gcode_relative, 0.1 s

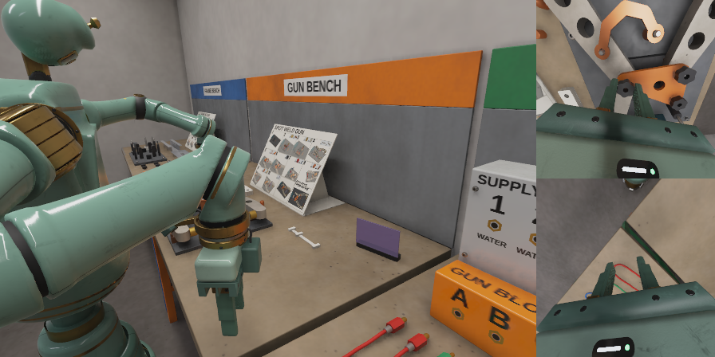R 271 -450 981, 0 0 -100, 56 83 0, 39. L 460 248 948, 0 1 -100, -94 34 0, 28. Base. Camera 167 -782 1287, 44 84 -30, 88 -48 -6

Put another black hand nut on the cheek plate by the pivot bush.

T2 G91 G1 X0.2 Y-0.2 Z-1.6 A0.0 B0.0 C0.0 S0.0
